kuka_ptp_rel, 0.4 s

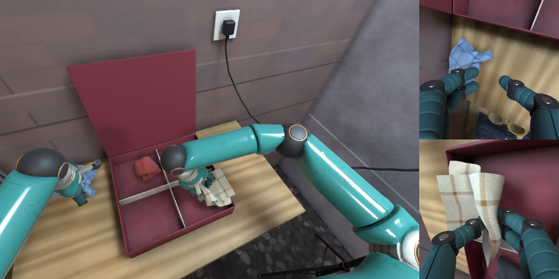R joints 132 27 -89 74 99 -105 -10, 517 -10 815, -4 -40 -91, 9 91 -41, 0, tips 0 -8 145, 12 7 146, -12 7 147. L joints 124 81 -82 88 89 -76 41, 659 328 889, 37 3 -93, -93 -7 -37, 28, tips 0 23 145, 12 -22 147, -12 -22 147. Torso joints 310. Base. Camera 252 191 1447, 53 -39 -75, -51 -85 8

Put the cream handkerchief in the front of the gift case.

R: PTP_REL {A1 1.25, A2 -4.56, A3 -4.00, A4 -5.49, A5 1.86, A6 0.15, A7 -1.65}
L: PTP_REL {A1 -0.21, A2 -0.08, A3 -0.10, A4 -0.04, A5 -0.04, A6 0.21, A7 0.02}
L: GRIP(28.4)
SET_torso({t1 1.5})
